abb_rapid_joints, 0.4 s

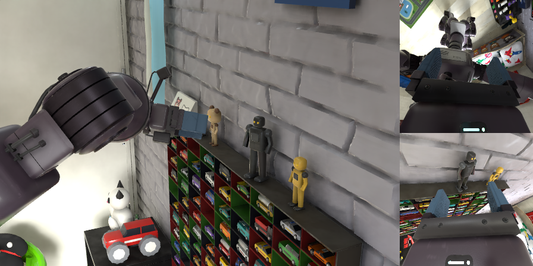R joints -25 133 34 108 47 -93 84, 607 -520 431, 39 -90 -20, -78 -43 45, 79. L joints 130 34 -48 94 -53 115 -75, 383 -63 568, 0 0 -100, 0 -100 0, 94. Torso joints 209. Camera -248 -879 732, 87 36 -32, 38 -92 -1
T_ROB_R: MoveAbsJ [-24.7,133.4,34.4,107.5,46.9,-93.2,83.7], vmax, fine, tool0;
T_ROB_R: g_MoveTo 79.0;
T_ROB_L: MoveAbsJ [130.4,33.6,-48.0,93.8,-53.3,114.6,-74.6], vmax, fine, tool0;
T_ROB_L: g_MoveTo 94.0;
Set_torso [209.4];

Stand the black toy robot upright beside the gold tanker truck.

T_ROB_R: MoveAbsJ [-24.1,134.0,34.9,109.0,47.9,-95.0,84.2], vmax, fine, tool0;
